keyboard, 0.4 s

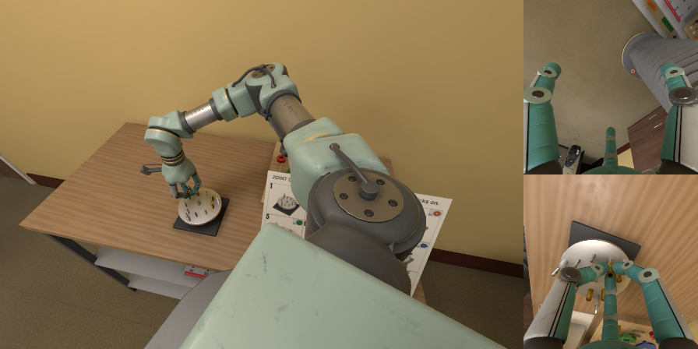R -240 580 443, 0 100 0, 37 0 93, 7, tips 0 -11 146, 9 6 146, -10 5 147. L -426 243 -158, 0 100 0, 53 0 85, 142, tips 0 82 147, 71 -41 147, -71 -41 147. Base. Head -58 48. Camera 672, 0 74 67, 100 0 0

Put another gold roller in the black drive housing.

R> a1 f11 w1 x7 thumb 0 2 -1 index -2 -2 -1 middle 1 0 0 L> a1
